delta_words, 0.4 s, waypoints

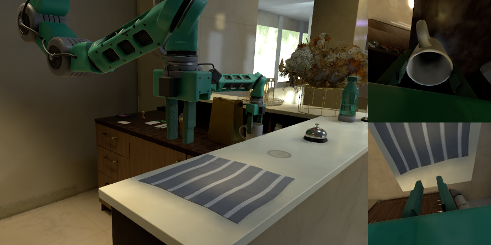R -5 161 550, 0 100 0, 74 0 -67, 32. L 357 347 1392, 0 100 -2, 69 1 72, 77. Base. Camera 515, 0 22 98, 100 -2 0

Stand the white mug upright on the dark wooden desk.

R right 0 tipaway 0 L left 5 down 77 away 29 tipaway 0 close 15 B500500500
